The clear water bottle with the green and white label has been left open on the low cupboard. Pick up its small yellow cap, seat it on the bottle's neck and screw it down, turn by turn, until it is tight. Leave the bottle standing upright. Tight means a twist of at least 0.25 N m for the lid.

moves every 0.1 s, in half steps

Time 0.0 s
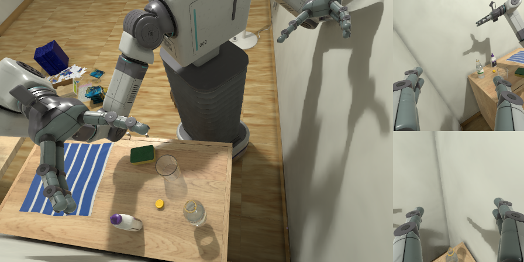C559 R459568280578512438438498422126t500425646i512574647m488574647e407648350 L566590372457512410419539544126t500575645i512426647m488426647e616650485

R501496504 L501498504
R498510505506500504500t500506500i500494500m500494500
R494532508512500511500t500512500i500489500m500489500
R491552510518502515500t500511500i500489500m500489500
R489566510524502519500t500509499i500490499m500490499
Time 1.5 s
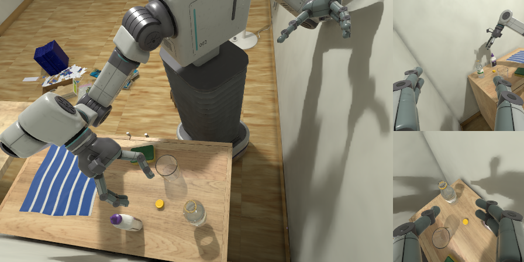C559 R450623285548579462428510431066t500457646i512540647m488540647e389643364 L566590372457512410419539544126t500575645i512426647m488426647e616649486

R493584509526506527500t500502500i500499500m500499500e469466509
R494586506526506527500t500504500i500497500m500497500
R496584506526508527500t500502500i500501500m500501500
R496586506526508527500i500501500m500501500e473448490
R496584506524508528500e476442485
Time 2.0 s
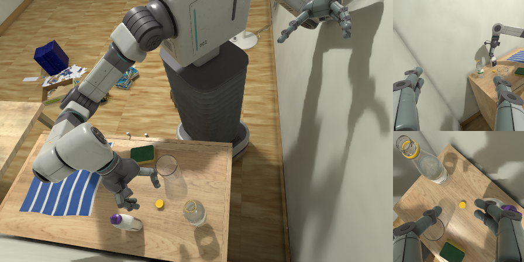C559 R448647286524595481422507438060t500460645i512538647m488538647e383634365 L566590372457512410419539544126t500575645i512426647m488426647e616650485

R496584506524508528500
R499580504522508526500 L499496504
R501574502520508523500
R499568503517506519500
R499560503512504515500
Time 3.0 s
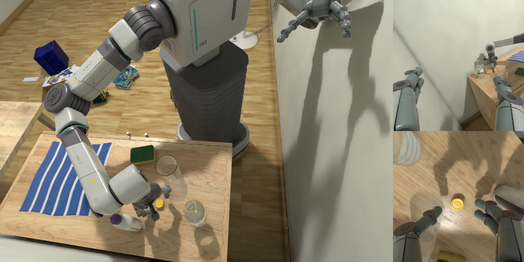C559 R446682287500600500417500445060t500461645i512538647m488538647e382621356 L566590372457512410419539544126t500575645i512426647m488426647e616649486

hold
hold
hold
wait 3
R500494506
hold
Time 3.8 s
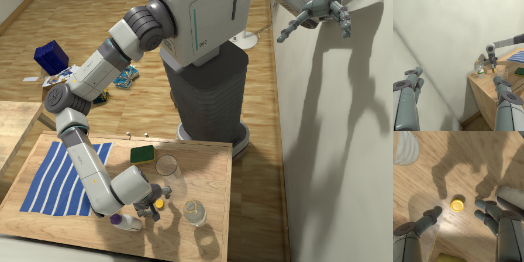C559 R447683287500600500417500445060t500461645i512538647m488538647e382622356 L566590372457512410419539544126t500575645i512426647m488426647e616649486

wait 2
Rt500502500i500498500m500498500
R503498503t500505500i500495500m500495500
R506502504
R506506504t500505500i500495500m500495500
R501508504t500505500i500495500m500495500
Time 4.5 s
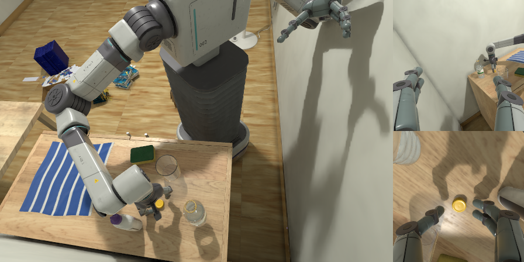C559 R448684288500600500417500445051t500465645i512533647m488533647e383622356 L566590372457512410419539544126t500575645i512426647m488426647e616649486

R501508502i500497500m500497500
R499508504t500512497i500491498m500491498
R501508504t500503500i500498500m500498500
R499510504t500499500
R501508502i500503501m500503501
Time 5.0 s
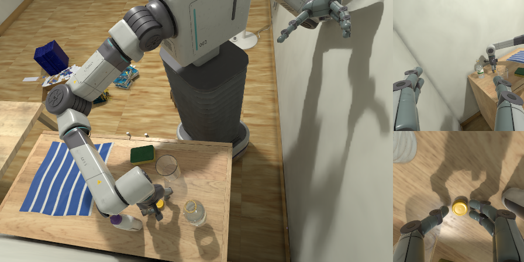C559 R448687288500600500417500445039t500472645i512528646m488528646e383622356 L566590372457512410419539544126t500575645i512426647m488426647e616649486

R499508503
R499508503i500501500m500501500
R499496504
hold
hold
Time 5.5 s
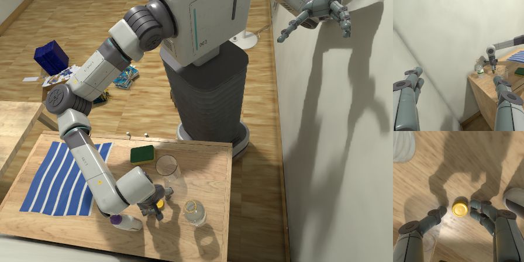C559 R448688288500600500417500445042t500470645i512529646m488529646e383622356 L566590372457512410419539544126t500575645i512426647m488426647e616649486

hold
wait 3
Rt500502500i500498500m500498500
Rt500504500i500495500m500495500
hold
Rt500504500i500495500m500495500
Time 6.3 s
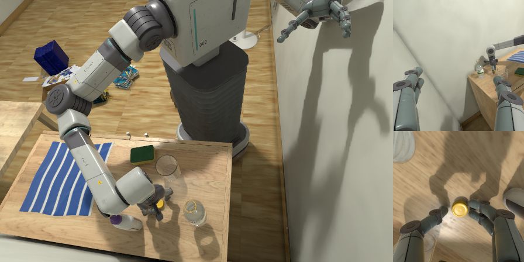C559 R448688288500600500417500445036t500473645i512526646m488526646e383622356 L566590372457512410419539544126t500575645i512426647m488426647e616649486

Rt500504500i500495500m500495500
Rt500504500i500495500m500495500
Rt500504500i500495500m500495500
Rt500504500i500495500m500495500
Rt500499500i500499500m500495500
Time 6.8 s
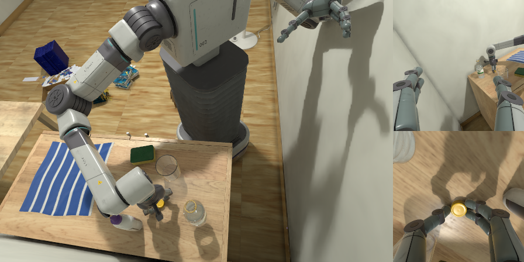C559 R448688288500600500417500445026t500477645i512520647m488520647e383622356 L566590372457512410419539544126t500575645i512426647m488426647e616649486

R499496503t500509497i500493498m500493498
Rt500519493i500486495m500486495
Rt500524490i500483493m500484493
hold
R501494502t500523490i500481493m500482493 L498500501t500497500i500503500m500503500
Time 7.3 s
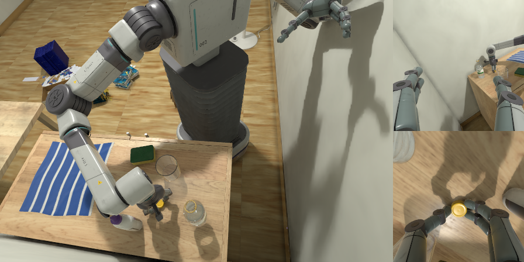C559 R447688288500600500417500445022t500479645i512518646m488518646e383622356 L566590372457512410419539544126t500575645i512426647m488426647e616649486

R501480502500498500500 L484510491t500492500i500509500m500509500
R501462502500496500500t500524490 L469524477t500488500i500512500m500512500
R501446504500490500500t500524489i500480492m500481492 L454536465503500501500t500489500i500511500m500511500
R501434504500480500500t500525489 L445544458506500504500t500491500i500511500m500511500
R501422502500474500500m500480492 L437550452511502507500t500494500i500504500m500504500e472524442
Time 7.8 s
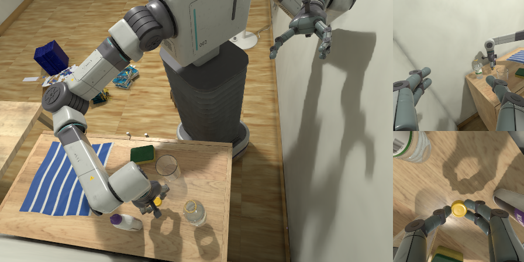C559 R448676288500600500423500436022t500480645i512518646m488518646e382620356 L556599363457513411418536545101t500560646i512442647m488442647e614652479

R501414502500470500500t500526488i500479492 L433554447513502508500t500495500i500504500m500504500e465528436
R501406504500466500500 L430556444515502507500t500502500i500502500m500502500e462526433
R501406504500466500500 L432556445515502507500t500493502i500511501m500511501e461524437
R503402503500466500500 L430556446515500507500t500500499i500502500m500502500
R504400501501466502500 L430556446513500508500t500496500i500503500m500503500
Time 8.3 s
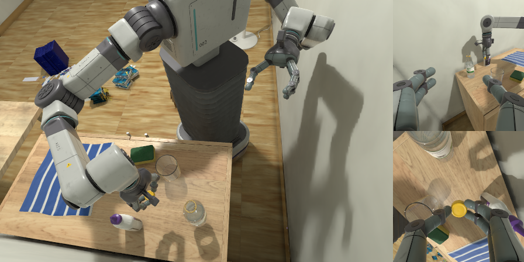C559 R448652288500600500445500416021t500480645i512518646m488518646e382614353 L537615347454522414417524550090t500555646i512449647m488449647e604659463

R512404498501466502500 L430554446513500508500t500486499i500509500m500509500
R522406497502466499500 L430554444516500509500t500500499i500499500m500499500e444518443
R537416491502466499500 L432552443515500507500i500496499m500496499e441514444
R554426486500466500500 L430554444515500507500i500493499m500493499e442512448
R567446481500468500500 L432554445515500507500t500503500e443508452
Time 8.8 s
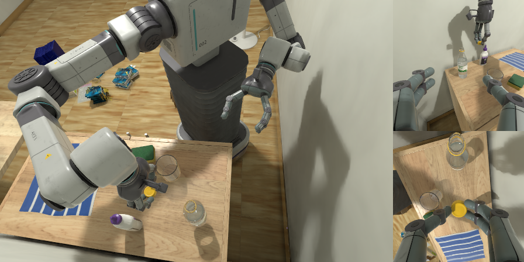C559 R457631285500600500473500404021t500480645i512518646m488518646e386593345 L518630332452530417416511553091t500555645i512447647m488447647e590663449

R577462478500468500500 L434556444515500507500e443506452
R575480478499470498500 L441552446513498508500e447500457
R571492480499472498500 L447550451513498506500e451498462
R562498483499476498500 L455544456508500504500e458498470
R554500486499480498500 L464542462504500501500
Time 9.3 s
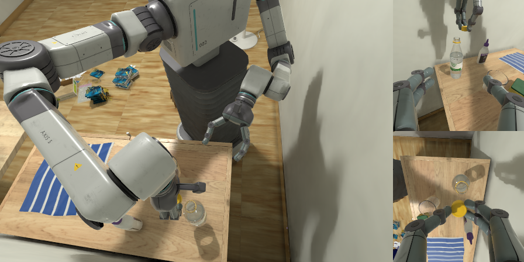C559 R475628279499600501498501400021t500480645i512518646m488518646e401569338 L504644318451536421415501553092t500555646i512446646m488446646e577664438

R545500491499484498500 L477534470
R538498493497486499500 L483526476
R522498497 L492514488
R506498500499498498500
hold
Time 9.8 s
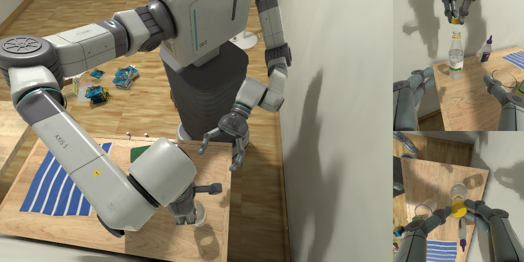C559 R482629277500600500506500400021t500480645i512518646m488518646e408565335 L501649313451536421415500553092t500555646i512446646m488446646e573663436

hold
hold
R501496504
L502494506
hold
hold
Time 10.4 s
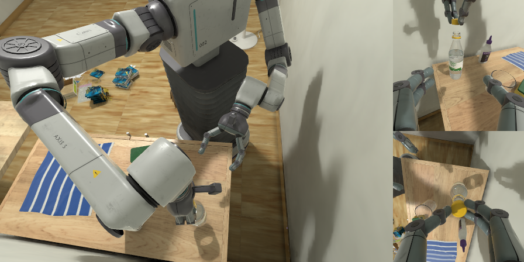C559 R482629277500600500506500400021t500480645i512518646m488518646e407566335 L501649313451536421415500553092t500555646i512446646m488446646e573663436

hold
R499498504
R499504504
R499508504
R501508504499500503500
R501508502
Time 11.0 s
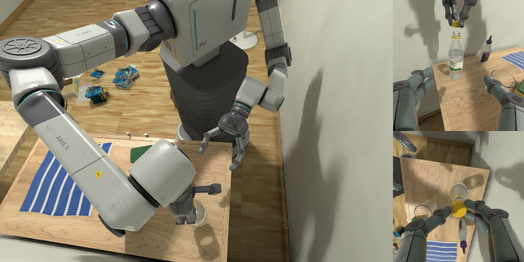C559 R482630277500600500506500400021t500480645i512518646m488518646e407566335 L501649313451536421415500553092t500555646i512446646m488446646e573663436

R501508502
R499508503
R499508504
R499508504
R501508504
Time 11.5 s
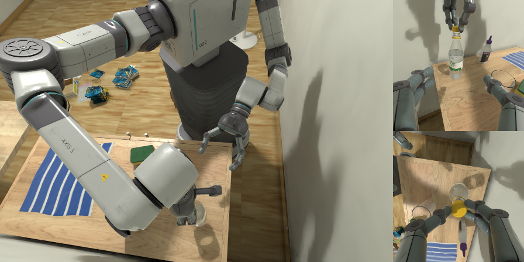C559 R482634277499600500506500400021t500480645i512518646m488518646e408566334 L501649313451536421415500553092t500555646i512446646m488446646e573663436

R501508504
R501508504
R499508504
R499508504
R499508504
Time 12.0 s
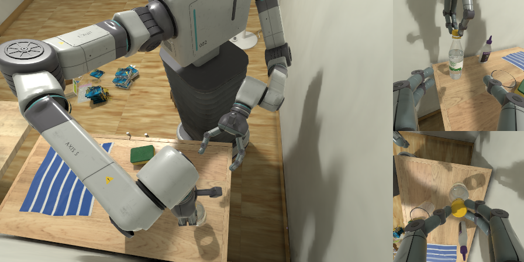C559 R482636277499600500506500400021t500480644i512518646m488518646e408567334 L501649313451536421415500553092t500555646i512446646m488446646e573663436

R499510504
R499512503
R499496503500500500500
hold
hold
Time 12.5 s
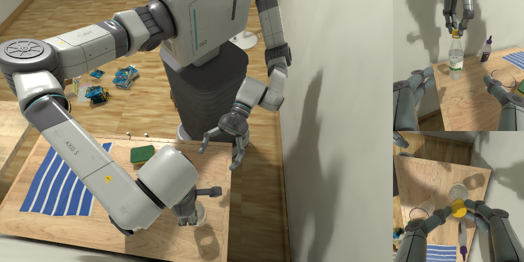C559 R482636277500600499506499400021t500480644i512518646m488518646e407567334 L501649313451536421415500553092t500555646i512446646m488446646e573663436

hold
hold
hold
R499500504502506499500
R499500504502522499500
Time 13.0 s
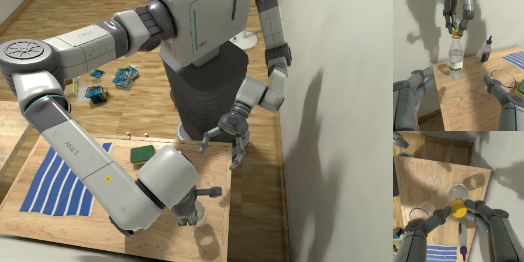C559 R482636277500600500505500400021t500480644i512518646m488518646e407567334 L501649313451536421415500553092t500555646i512446646m488446646e573663436

R499502504500544500500
R501502504500570500500
R501502504500588500500
R501502502500596500500
R499502503502598499500
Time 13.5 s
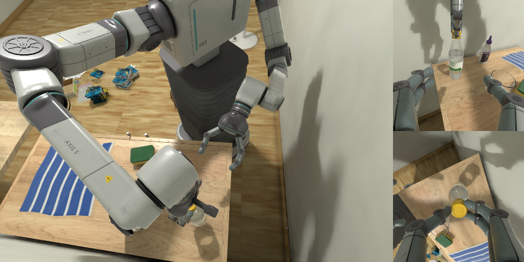C559 R482637277500600499446499416021t500480644i512518646m488518646e408565335 L501649313451536421415500553092t500555646i512446646m488446646e573663436

R499502503502598499500
R499502503500600500500
R501502502500600500500
R501502502499598498500
R499502503499598498500
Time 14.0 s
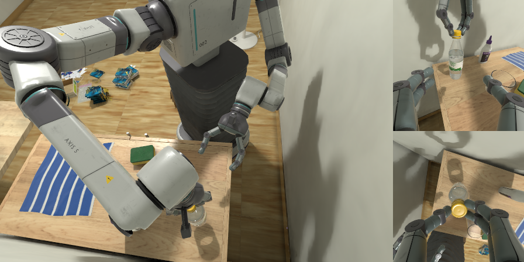C559 R482637277500600499401500488021t500480644i512518646m488518646e410561335 L501649313451536421415500553092t500555646i512446646m488446646e573663436

R499502503501598497500
R499502503501598497500
R499502503500598500500
R499502504500598500500
R499504503499600498500
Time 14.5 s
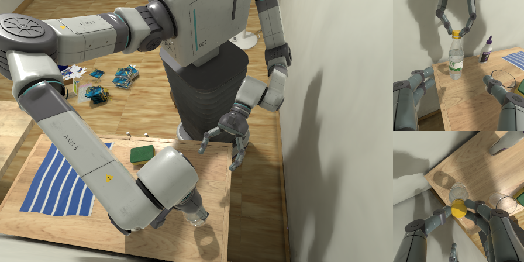C559 R482637276500600499428501569021t500480644i512518646m488518646e412556337 L501649313451536421415500553092t500555646i512446646m488446646e573663436

R499502503499596498500
R499502503500598500500
R499502503500598500500
R499504503499598498500
R499504504499598498500
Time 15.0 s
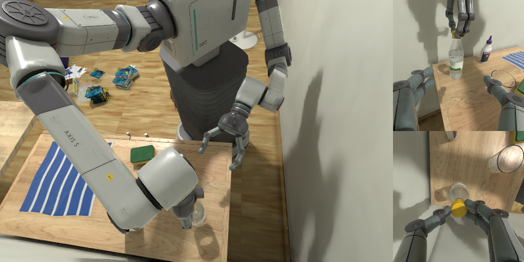C559 R482637276500600499506501600021t500480644i512518646m488518646e416551338 L501649313451536421415500553092t500555646i512446646m488446646e573663436

R498502505500598500500
R499502504500600500500
R499504504498598501500
R499504504498588501500
R499502504498552501500
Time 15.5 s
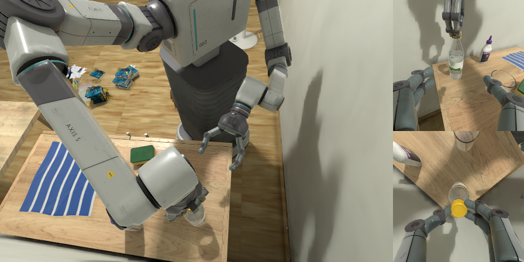C559 R482637277499600499574501567021t500480644i512518646m488518646e421544341 L501649313451536421415500553092t500555646i512446646m488446646e573663436

hold
R499502503500504500500
hold
hold
R501492508500496500500e492510496 L492508488
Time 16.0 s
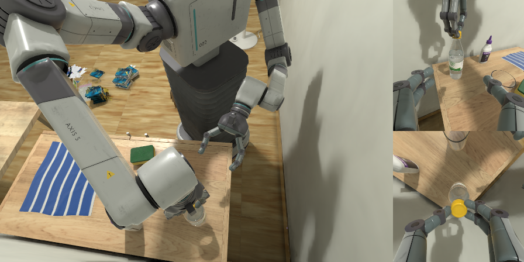C559 R482637277500600499583501555021t500480644i512518646m488518646e421544341 L501649313451536421415500553092t500555646i512446646m488446646e573663436

R505480513500494500500e482514498 L481520470
R512476528498488501500e482506502 L470532455
R518476545498482501500t500525489i500478491 L467534452
R521482556500480500500 L467534454
R523488555502480499500 L470534457t500494500i500503500m500503500
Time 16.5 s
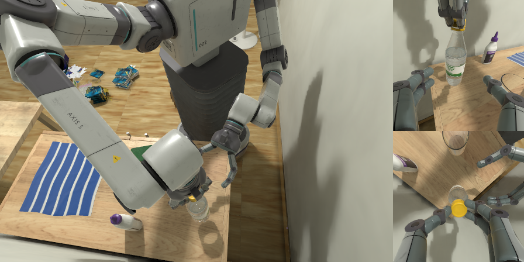C559 R485634284500600499576501565021t500480644i512519646m488518646e417544343 L494657302451537421415500553092t500555646i512446646m488446646e567660429

R520490546500484500500 L473530459t500489500i500509500m500509500
R514494535500488500500 L477526464t500487500i500513500m500513500
R507494521500492500500 L483518474i500513500m500513500
L487512481i500512500m500512500
L493506492t500497500i500512500m500512500
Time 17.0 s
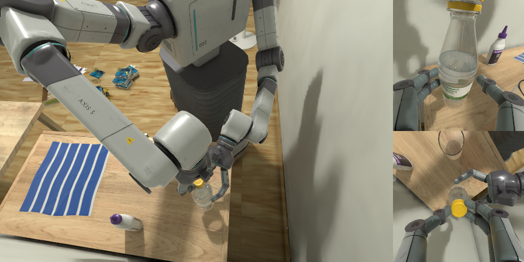C559 R488634291500600499569501572021t500480645i512518646m488518646e416543344 L489664292451536421415500553064t500542646i512460646m488460646e560655422

R501494504 Lt500496500i500498500m500498500
Lt500500499i500499500m500499500
Lt500489498i500507499m500507499
Lt500479496i500518497m500518497
Lt500471493i500524495m500524495
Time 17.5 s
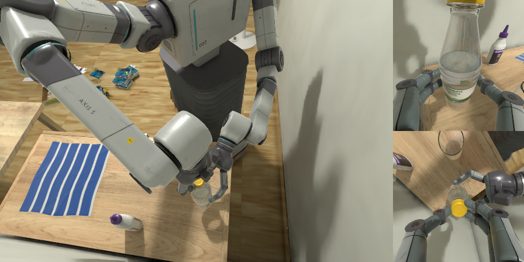C559 R488634291500600500569501572021t500480645i512518646m488518646e416543344 L489664292451536421415500553058t500539645i512464646m488464646e560655422

L499496503i500522495
Lt500471491i500524494m500524494
hold
Lt500472492
hold
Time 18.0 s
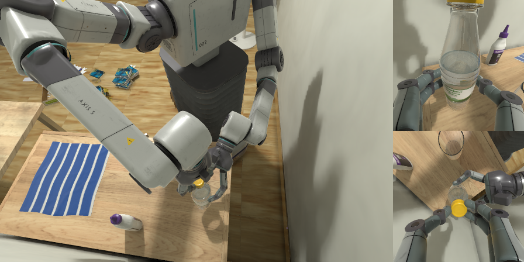C559 R488634291500600500569500572021t500480645i512518646m488518646e416543344 L488664292451536421415500553053t500536645i512466646m488466646e560655422

hold
L499496504
hold
hold
R499494504500524500500
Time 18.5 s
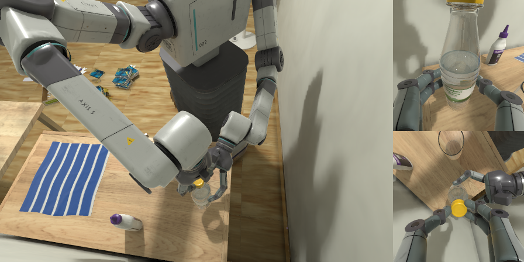C559 R488634291500600500569500572021t500480645i512518646m488518646e416543344 L488664292451536421415500553053t500536645i512466646m488466646e560655422

R499494504500546500500e504500499
R501494504500556500500e500508494
R501494504500558500500
R499494504499558498500e499506496 L499496503
R499494504497558499500e496508495
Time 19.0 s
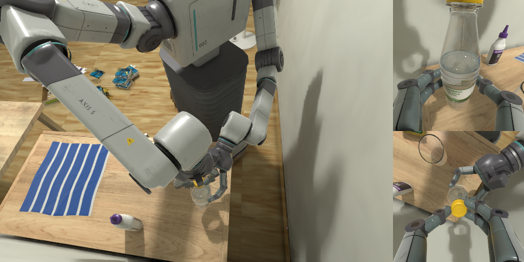C559 R488634291500600500594500533021t500480645i512518646m488518646e416543344 L488664292451536421415500553053t500536645i512466646m488466646e560655422

R499494504498560501500 L499496504500500500500
R501492504500558500500
R501494504500546500500
R501494504498490501500 L501496504500500500500
hold
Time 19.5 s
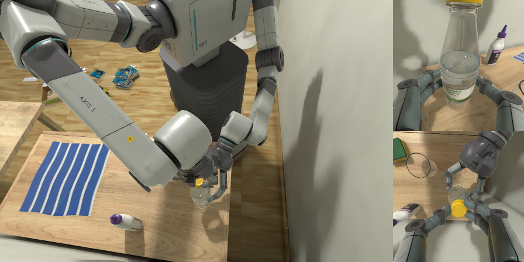C559 R488634292500600499600500502021t500479645i512517646m488518646e417541345 L488664292449537422416500554053t500536645i512466646m488466646e560654422

R499494503
hold
hold
Lt500480496i500517497m500517497
Lt500494499i500505499m500505499
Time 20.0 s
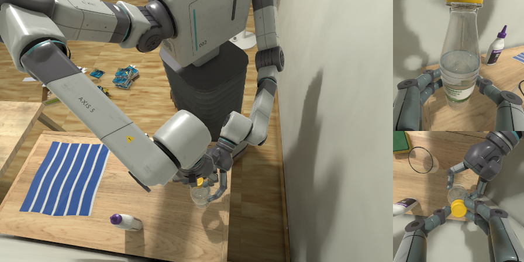C559 R488634291500600499600500507021t500479645i512517646m488518646e416542345 L488664292450537422416500554053t500536645i512466646m488466646e560654422

Lt500501500i500499500m500499500
Lt500501500i500499500m500499500
Lt500501500i500499500m500499500
Lt500501500i500498500m500499500
Lt500505500i500494500m500494500
